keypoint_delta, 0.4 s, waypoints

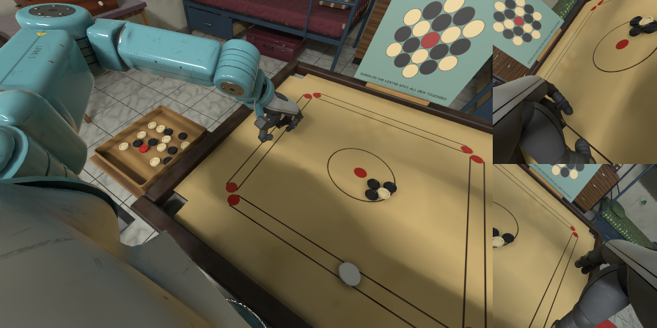R 398 273 51, 0 100 0, 67 0 74, 96, tips 15 -12 123, 21 106 124, 4 106 125. L 82 373 361, 0 100 0, -86 0 -51, 26, tips 16 -19 107, 16 -75 108, 6 -43 74. Camera 1144, 0 81 59, 100 0 0

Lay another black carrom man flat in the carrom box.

R500500500500501500500501500 L638503449494500503508499496t500500500i500500500m500500500
